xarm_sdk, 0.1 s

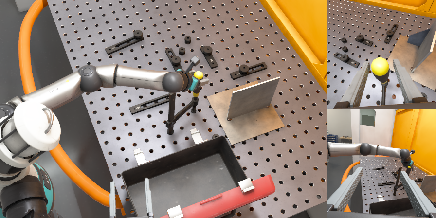R 301 -168 1314, 29 96 -7, 96 -29 1, 80. L 694 214 1120, 63 38 -67, 50 -86 -1, 50. Camera 206 -633 2441, 20 49 -85, 93 -37 0
right.set_servo_cartesian([300.6, -167.7, 1313.6, 171.6, -85.9, 81.7])
right.set_gripper_position(850)
left.set_servo_cartesian([694.1, 213.6, 1120.2, -178.8, -47.6, 29.3])
left.set_gripper_position(533)

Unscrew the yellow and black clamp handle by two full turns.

right.set_servo_cartesian([300.6, -168.0, 1313.4, 171.8, -86.0, 81.6])
left.set_servo_cartesian([694.6, 212.8, 1119.9, -179.3, -47.5, 13.4])
